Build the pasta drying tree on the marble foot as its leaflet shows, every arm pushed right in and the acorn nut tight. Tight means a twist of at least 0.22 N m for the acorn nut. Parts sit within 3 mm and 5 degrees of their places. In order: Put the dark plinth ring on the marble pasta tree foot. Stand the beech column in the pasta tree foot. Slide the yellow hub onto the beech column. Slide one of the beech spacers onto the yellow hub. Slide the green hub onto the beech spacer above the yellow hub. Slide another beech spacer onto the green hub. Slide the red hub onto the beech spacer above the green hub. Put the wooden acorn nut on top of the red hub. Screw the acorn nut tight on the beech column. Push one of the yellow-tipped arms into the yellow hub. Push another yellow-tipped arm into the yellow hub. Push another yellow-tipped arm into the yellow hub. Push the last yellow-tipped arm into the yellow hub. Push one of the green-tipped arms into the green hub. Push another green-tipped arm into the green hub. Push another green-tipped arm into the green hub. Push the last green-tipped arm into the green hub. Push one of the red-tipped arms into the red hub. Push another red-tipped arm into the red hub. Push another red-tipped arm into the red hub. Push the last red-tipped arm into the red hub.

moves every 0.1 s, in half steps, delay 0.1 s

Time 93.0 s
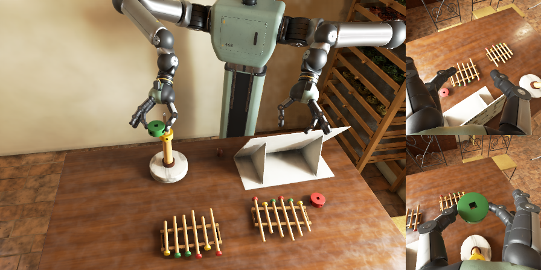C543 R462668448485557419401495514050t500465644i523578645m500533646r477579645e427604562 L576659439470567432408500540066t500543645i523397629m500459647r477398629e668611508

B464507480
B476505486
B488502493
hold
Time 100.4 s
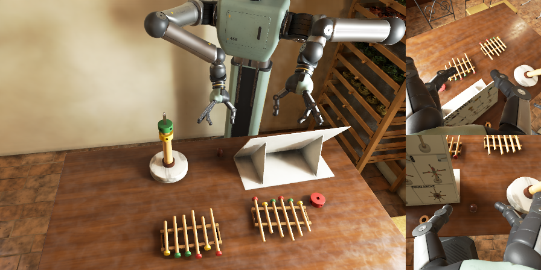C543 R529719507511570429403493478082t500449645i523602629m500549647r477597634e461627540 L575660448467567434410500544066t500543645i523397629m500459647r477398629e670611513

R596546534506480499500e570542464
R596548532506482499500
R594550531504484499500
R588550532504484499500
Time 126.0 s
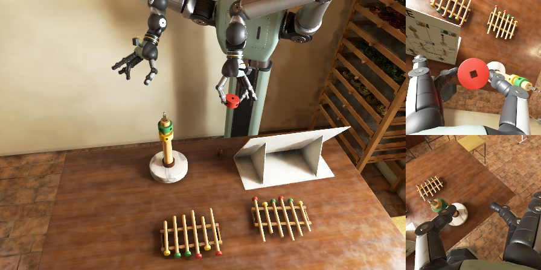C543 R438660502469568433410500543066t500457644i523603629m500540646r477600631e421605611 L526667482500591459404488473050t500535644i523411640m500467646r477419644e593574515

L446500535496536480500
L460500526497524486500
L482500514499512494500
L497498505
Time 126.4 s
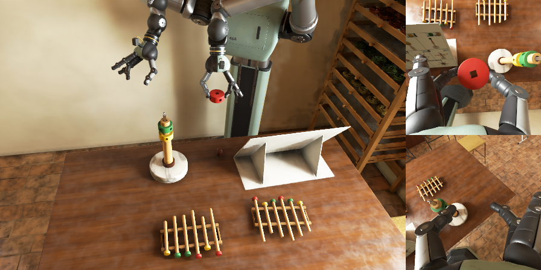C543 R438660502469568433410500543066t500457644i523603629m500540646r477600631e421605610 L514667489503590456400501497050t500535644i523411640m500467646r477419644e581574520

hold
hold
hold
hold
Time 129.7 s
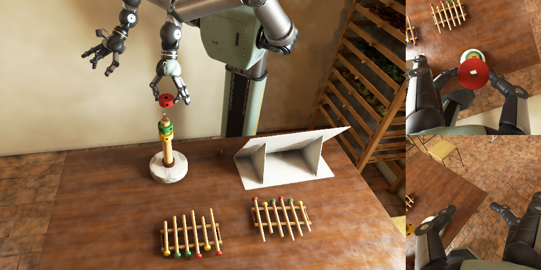C543 R398660518453567443423500564066t500457644i523603629m500540646r477600631e409605628 L467668477492590457403502523050t500535644i523411640m500467646r477419644e542576498

L498514478
L500520492
L502524500
L502524502
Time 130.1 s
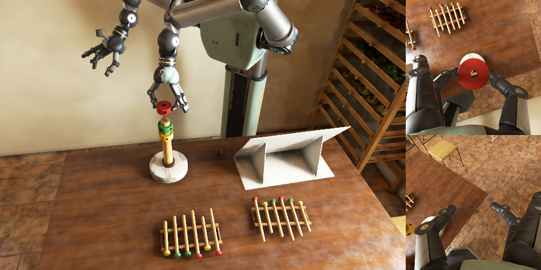C543 R398660518453567443423500564066t500457644i523603629m500540646r477600631e409605628 L466672473492590457403502523050t500535644i523411640m500467646r477419644e540579496

L504520501
L504518501
L504516501
L504510501
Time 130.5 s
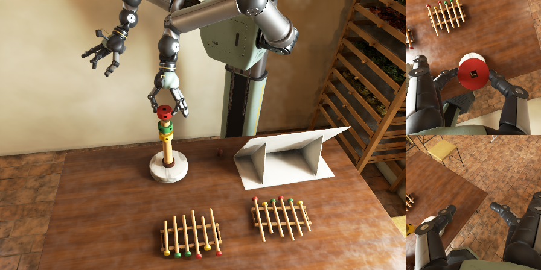C543 R398660518453567443423500564066t500457644i523603629m500540646r477600631e409605628 L466677473491590457403502523050t500535644i523411640m500467646r477419644e539581495

hold
hold
L506500501
hold
hold
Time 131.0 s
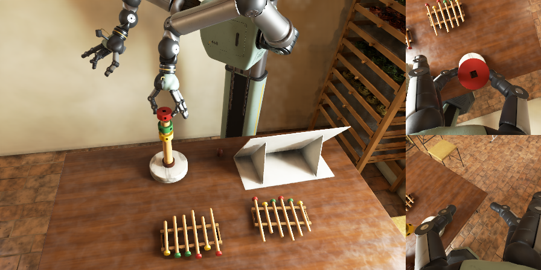C543 R398660518453567443423500564066t500457644i523603629m500540646r477600631e409605628 L466678473491590457403501523050t500535644i523411640m500467646r477419644e539581494

L504510501
L504522501
L504526501
L506522501
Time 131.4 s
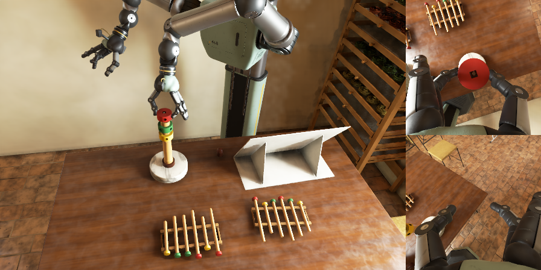C543 R398660518453567443423500564066t500457644i523603629m500540646r477600631e409605628 L466681473491590457403502522050t500535644i523411640m500467646r477419644e538583493

L507512503
hold
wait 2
Rt500495502i500496503m500505501
Rt500488504i500487510m500516503
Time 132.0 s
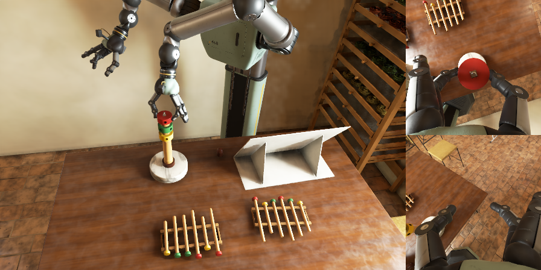C543 R398660518453567443423500564067t500456645i523602630m500541647r477600631e409605628 L466683473491590457403501523050t500535644i523411640m500467646r477419644e537584493

Rt500475502i500478514m500525502
Rt500471499i500476514m500524500
Rt500478498i500482509m500518498
Rm500511498
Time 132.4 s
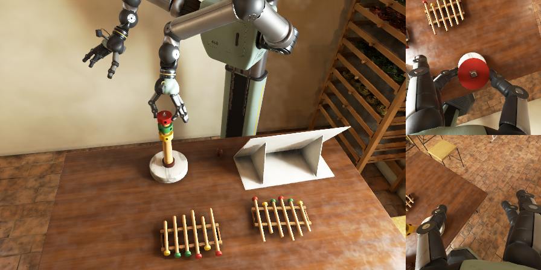C543 R398660518453567443423500564121t500429647i523578645m500568648r477600631e409605628 L466683473491590457403501523050t500535644i523411640m500467646r477419644e537584493

Rt500495498
Rt500498499
R506500501t500500499i500497500m500499499r500502498 Lt500477494m500533489r500501500
R524508499504498499500t500504499i500494500m500495499 Lt500492499m500512498
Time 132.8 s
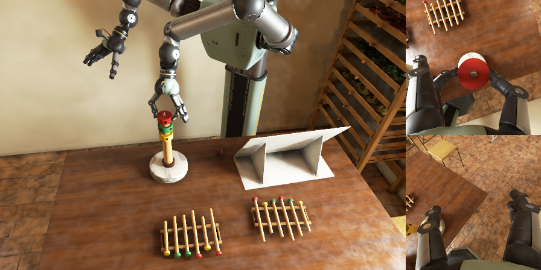C543 R399660518453567443423500564126t500425645i523573646m500573647r477600631e409605628 L466683473491590457403501523050t500535644i523411640m500467646r477420644e537584493

R548520497506496501500t500508500i500491500m500492500 L507502505t500501500m500500501r500499500
R574532492510494500500t500510500i500490500m500490500 L511496522m500499500r500499500
R592542490516492499500t500511500i500490500m500490500 L517486544
R602548490520488498500t500509500i500490500m500489500e517456409 L521472557t500500499m500499500e506474521
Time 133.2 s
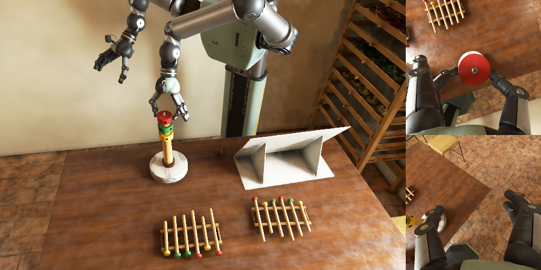C543 R412667517456572447421496561109t500436645i523562647m500562647r477600632e410600617 L467682477492590457403502523053t500537644i523411640m500466646r477419644e538582494

R606552489520486498500t500507500i500489500m500489500e523460400 L529468553500500502500t500503500i500496497m500496500r500494497e516470519
R606556487522486498500t500506499i500488500m500489500e528468393 L547466521501500504500t500507500i500494495m500493500r500488493
R605556485524484497500t500506499i500488500m500489500e531478390 L566466481501500504500t500510501i500494495m500490500r500485490
R605556483524482495500t500507499i500488500m500489500e536488395 L580466450501502506500t500511500i500491493m500488500
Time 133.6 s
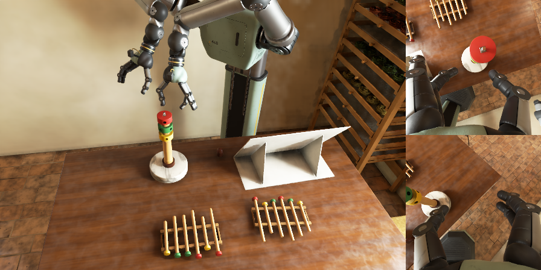C543 R435679514462580454414488550089t500443645i523548647m500549647r477600632e416592595 L476675482489590457403499523064t500542644i523407637m500460646r477409639e547575494

R603556484524482495500t500508500i500488500m500488500 L589466436502502508500t500509500i500491493r500493495
R601554486524480495500t500509500i500489500m500488500 L592466431502502510500i500493494r500492493
R602556488525480493500t500509500i500495500m500495500 L592466431500502510500
R599558487525480493500t500510500i500496500m500495500 L591472433500502510500i500498498
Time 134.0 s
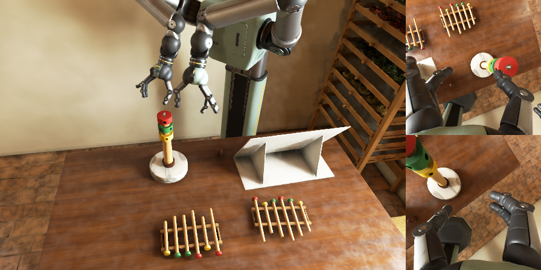C543 R457692511471589465408483535068t500452645i523536647m500537647r477600632e426592572 L495668467482589458403492525080t500550645i523399630m500452646r477400631e575574484

R597560485523478491500t500510500 L591474433502502508500e632520476
R597560485521478492500t500510500 L591474433502502508500
R597562485520478490500t500503500i500496500m500496500e552538423 L589474434500502510500e630556477
R597562483520478490500t500511498i500489498m500489498r500500499 L583478437500502508500r500499500e617566481
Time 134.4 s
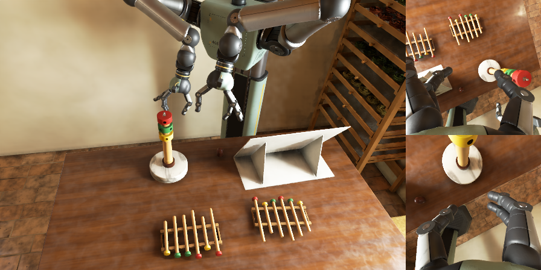C543 R478706508481595477403485517055t500461645i523534647m500534647r477600632e437599554 L515662452475588459405485526081t500551645i523398629m500452646r477398629e604582479

R594562481520478490500t500502500i500499500m500500499r500503497 L578482442501500506500
R593562484518480490500t500502500i500502500m500502500 L561484455501500504500
R593564484516480489500r500506494 L541486472498500502500
R593564484514480489500r500504496 L518492488
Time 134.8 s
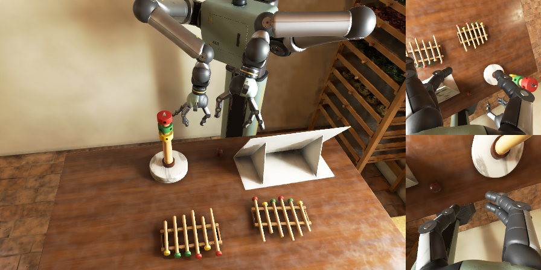C543 R499720503491599489400490499051t500464645i523532646m500533646r477599633e449611540 L528660441471587460406481527081t500551645i523398629m500452646r477397629e622592479

R591562484512482489500 L504496499
R588560483510484490500m500501500r500504496
R580558484511488492500r500504496
R563544488507492495500r500504496
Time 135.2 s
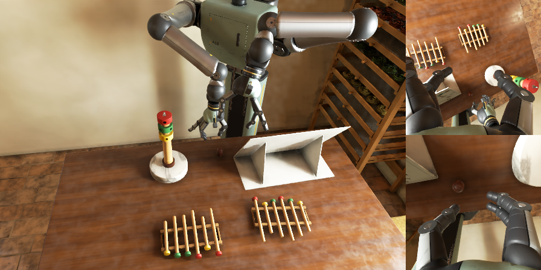C543 R518734499498600498401498487052t500464645i523533646m500534646r477598633e464623531 L529659441471587460406481527081t500551645i523398629m500452646r477397629e622592479

R546530493503494495500
R522516498 L499498504
Rr500506494
hold
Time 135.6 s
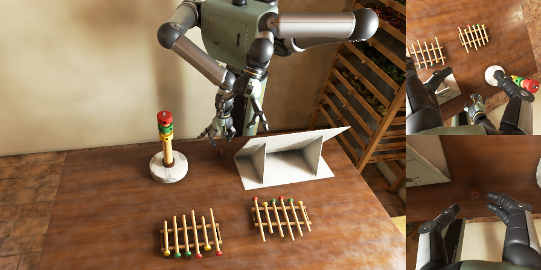C543 R525738498500600500401500484052t500464645i523533646m500534646r477598633e469627529 L529659441471587460406481527081t500551645i523398629m500452646r477397629e622592479

hold
Rr500504496
hold
hold
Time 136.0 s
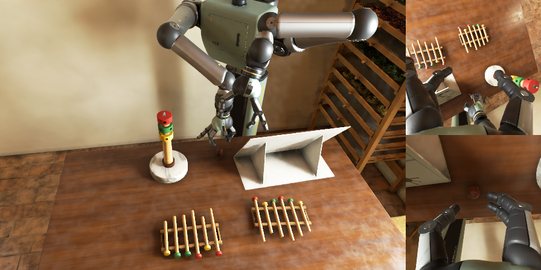C543 R524738498500600500401500484052t500464645i523533646m500534646r477599633e469627529 L529659441471587460406481527081t500551645i523398629m500452646r477397629e622592479

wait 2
Rr500504496
R498498502 L499498504
L497498505
hold
Rr500504496
hold
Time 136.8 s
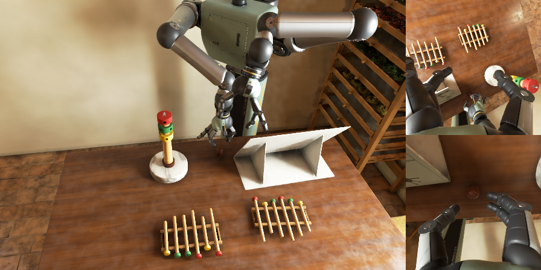C543 R524738498500600500401500484052t500464645i523533646m500534646r477598633e469627529 L529659441471587460406481527081t500551645i523398629m500452646r477397629e622592479

hold
R498522502t500503500i500497500m500497500
R496544503i500498500e501538496
R498550502t500513498i500491499m500490499r500502498e499554496 L498498502
R498546502t500502500i500499500m500498500r500505496e502552498
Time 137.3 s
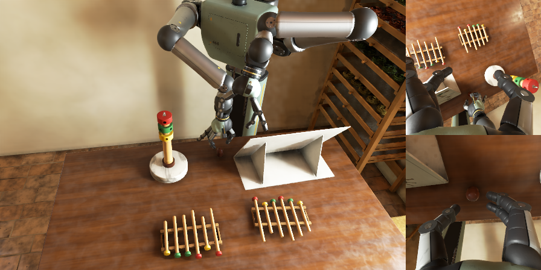C543 R524744498500600500401500484048t500466645i523531646m500532647r477598633e469634529 L529659441471587460406481527081t500551645i523398629m500452646r477397629e622592479

R499542504t500508498i500494499m500494499r500504497e500552500
R500536502t500497501i500503501m500503501e500544502
R501522504r500503497e498534502
Rt500496501e502510500
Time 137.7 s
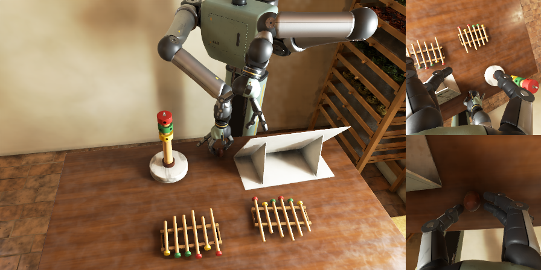C543 R524753498500600500401500485039t500471644i523528646m500528646r477601631e469643529 L529659441471587460406481527081t500551645i523398629m500452646r477397629e622592479

hold
R498498502
Rt500502500i500498500m500497500
Rt500505500i500494500m500494500
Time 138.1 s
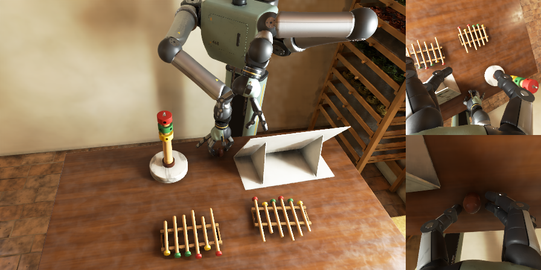C543 R524753498500600500401500484044t500469645i523530647m500530647r477602629e469643529 L529659441471587460406481527081t500551645i523398629m500452646r477397629e622592479

hold
Rt500505500i500495500m500494500
Rt500505500i500494500m500494500
Rt500505500i500495500m500494500
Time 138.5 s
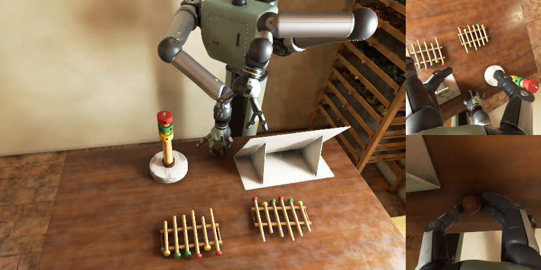C543 R524753498500600500401500484031t500474645i523524647m500523647r477602629e469643529 L529659441471587460406481527081t500551645i523398629m500452646r477397629e622592479

Rt500505500i500494500m500494500
Rt500505500i500494500m500494500
Rt500505500i500494500m500494500
Rt500501499i500499499m500498499e500512500
